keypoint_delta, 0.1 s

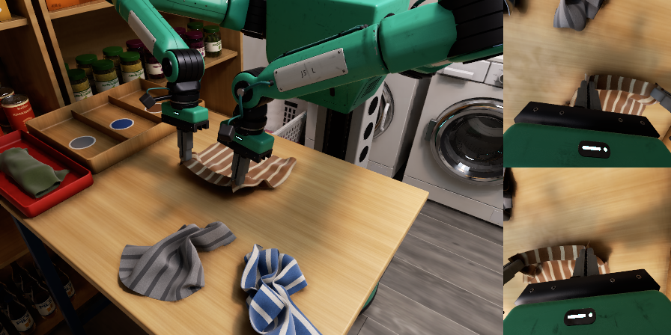R -163 493 748, -6 98 -20, -79 8 61, 3. L -34 493 652, -19 98 -8, -78 -10 62, 3. Base. Camera 551, 0 58 81, 100 1 0

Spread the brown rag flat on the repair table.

R515500520492496482484496487 L516499519483495487490497482 B500500500
